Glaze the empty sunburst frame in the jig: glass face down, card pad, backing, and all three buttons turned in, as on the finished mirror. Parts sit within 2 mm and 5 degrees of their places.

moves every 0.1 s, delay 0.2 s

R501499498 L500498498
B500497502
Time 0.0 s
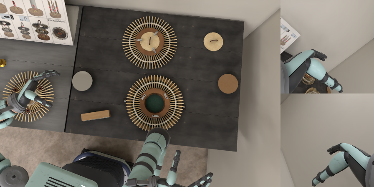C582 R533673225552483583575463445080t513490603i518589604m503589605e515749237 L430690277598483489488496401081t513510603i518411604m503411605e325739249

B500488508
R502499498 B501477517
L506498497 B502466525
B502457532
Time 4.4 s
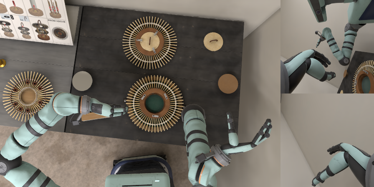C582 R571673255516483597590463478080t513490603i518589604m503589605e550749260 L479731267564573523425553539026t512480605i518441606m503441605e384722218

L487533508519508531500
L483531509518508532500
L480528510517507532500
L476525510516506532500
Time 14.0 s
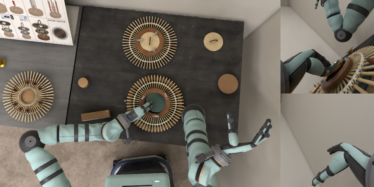C582 R571673255516483597590463478080t513490603i518589604m503589605e550749260 L507767271559568543447574458000t512467605i517455606m504455604e398735233

L501499499t501488496i500507498
L501498499t500496499i500502499m500501500
L502497499t500501500i500500499m500499500
L502496499t500501500i500499500
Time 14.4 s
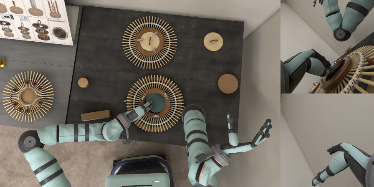C582 R571673255516483597590463478080t513490603i518589604m503589605e550749260 L507767271559569543446573457001t512468605i517455606m504454605e398734233

L501495499t500501500i500498500m500497500
Lt500501499i500497500m500497500
L499496498501501500500t500505499i500493500m500494500e500496499
L497497496501501501500t500510499i500489500m500489500e497496498
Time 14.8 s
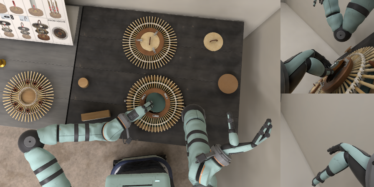C582 R571673255516483597590463478080t513490603i518589604m503589605e550749260 L507766271558569542446572457005t512470605i517453606m504452605e398733233

L495498495501501501500t501510500i500490500e495499497
L495498495i501494500
L495498495
L495498496
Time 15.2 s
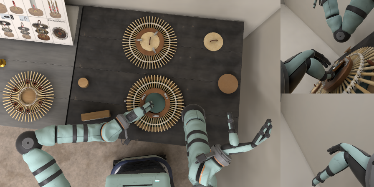C582 R571673255516483597590463478080t513490603i518589604m503589605e550749260 L506766270558569543445572459024t513479604i517443605m504442605e397732232

L495495495501500500500
L493490493502500498500
L491484492503500496500
L490479492504501495500
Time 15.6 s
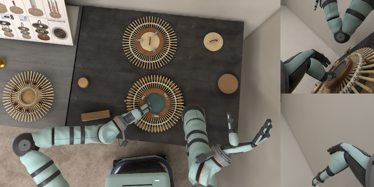C582 R571673255516483597590463478080t513490603i518589604m503589605e550749260 L503764268559568544445574460027t513481605i518442605m504441605e394731230

L491477493505500494500
L493478493504500494500
L496486495503500496500
hold
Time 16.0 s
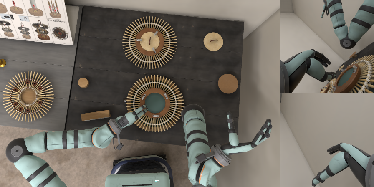C582 R571673255516483597590463478080t513490603i518589604m503589605e550749260 L499756265564561547451580464027t513481605i518442605m504441605e389732226

hold
L501498500
Le502497501
hold
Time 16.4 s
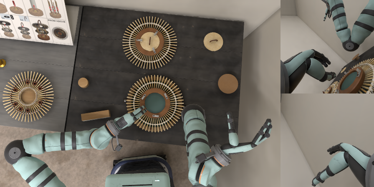C582 R571673255516483597590463478080t513490603i518589604m503589605e550749260 L498754265565558548453581466027t513481605i518442605m504441605e387733224

hold
R508498495500500505500t500502501i500498501m500497500 L496499501501501502500
R517496491499501512500t500508501i500492501m500492500 L491500503502502505500
R529497486498502521500t500511501i500489501m500488500 L480501508504503510500
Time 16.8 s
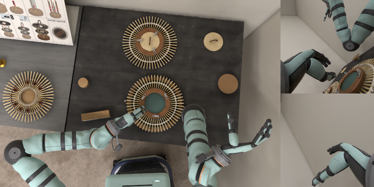C582 R573673255517484597591465478080t513490603i518589604m503589605e549748260 L498754265565559548452581466027t513481605i518442605m504441605e387731224

R539501484498502529500t500512500i500488500m500488500 L470503513505504514500
R543510486497502534500t500511500i500489500m500488500e488463496 L463505517506505515500
R542521491495502536500t500512500i500489500m500488500e493468495 L460506519506507515500
R538531497494502537500t500514500i500488500m500488500e494477496 L460508519506507514500
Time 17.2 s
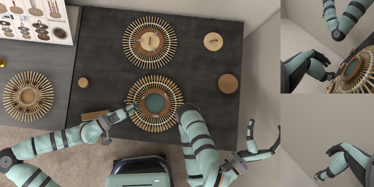C582 R586674250522493597597497478061t513502604i518576605m503577605e542735260 L488755270558565549438574474027t513481605i518442605m504441605e382727218

R533539503493502536500t500513500i500489500m500488500e494484496 L461508518506507513500
R526545508493502534500t500505500i500497500m500498500e490492496 L464507517506508512500
R520549511492501532500t501518496i500489497m500494498 L470505514506508510500
R514551514491500529500t500501500i500497500m500497500 L477504511505507509500
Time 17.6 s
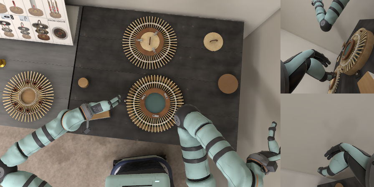C582 R602690250522514597585546474033t513517605i518562606m503562605e539722257 L469759279549572550422561489027t513481605i518442605m504441605e375733208

R509552516491500527500t501508498i500493499m500496499 L482504508505507508500
R505552518491500524500t502518494i499486496m500492498 L485503507504507506500
R502552520491499522500t500496501i500502501m500500501e494514501 L488502506504507505500
R499551520492499521500e495515501 L491502504504506505500
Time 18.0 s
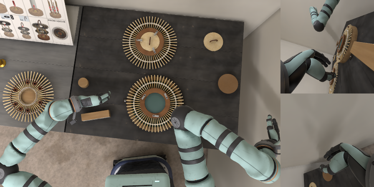C582 R606714257511533594559574467020t513525603i518556605m503559604e536721256 L459762283545574550414551503027t513481605i518442605m504441605e374738206

R496550520492499520500e494515501 L493501503504506504500
R494550521491498519500t499494501 L494501502504506503500
R492550522491497517500i500501500 L495501502504506503500
R491546521492498516500 L497500502504505502500
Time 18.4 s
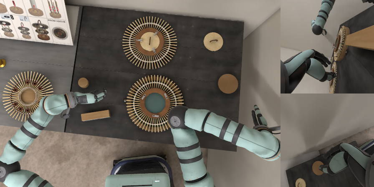C582 R605738267496546589534584458025t513521604i518558606m503559606e533727256 L454763286546573550412545515027t513481605i518442605m504441605e375740208

R491542520493498514500 L499500501503505501500
R493531515495498510500e499513501 L500500499502504501500
R495519509497499506500 L500500499502502501500
R498508503498500503500 L500499499
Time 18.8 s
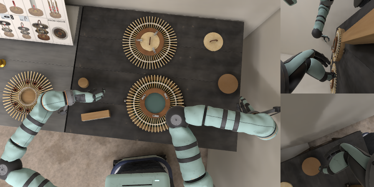C582 R600759277481553582517584449026t513520604i518559606m503559606e532731257 L453764287548572550412541524027t513481605i518442605m504441605e375742209

hold
hold
hold
hold
hold
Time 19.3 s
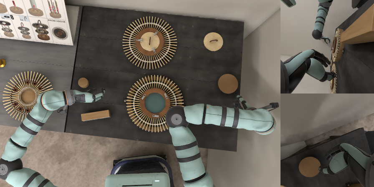C582 R599762278479555581513584447026t513520604i518559606m503559606e532733257 L453765287548572551412541526027t513481605i518442605m504441605e376742209

hold
R501498498
R502497498
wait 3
R499508503
R499518507501499500500
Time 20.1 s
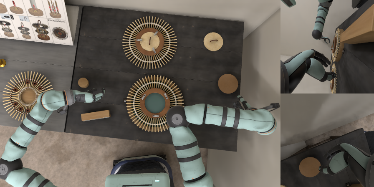C582 R599762278479555581513584447026t513520604i518559606m503559606e532733257 L453765287548572551412541526027t513481605i518442605m504441605e376742210

R498525511
R497527514
R496518516
R496507517
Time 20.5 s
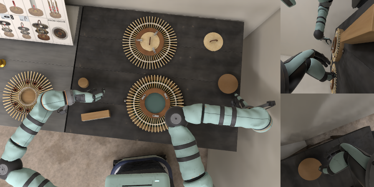C582 R598771282478554581514584448026t513520604i518559606m503559606e531740256 L453765287548572551412541526027t513481605i518442605m504441605e376742210

R496501514
R497499511
R499499506
R500499501
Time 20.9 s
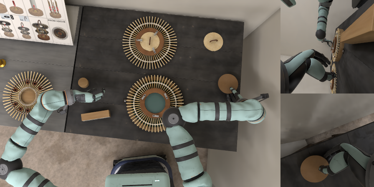C582 R596775289478554581514584447026t513520604i518559606m503559606e530742256 L453765287548572551412541526027t513481605i518442605m504441605e376742209

hold
hold
Rt500505500i500494500m500494500
hold
Rt500505500i500493499m500494499
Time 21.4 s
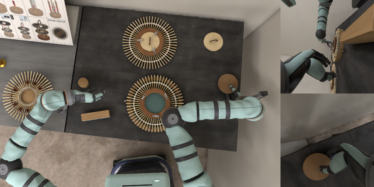C582 R596775291478554581514584448026t513520604i518559606m503559606e529742256 L453765287548572551412541526027t513481605i518442605m504441605e376742209

Rt500504500i500493499m500494499
Rt500504500i500494500m500494500
Rt500504500
Rt500504500i500495500m500495500
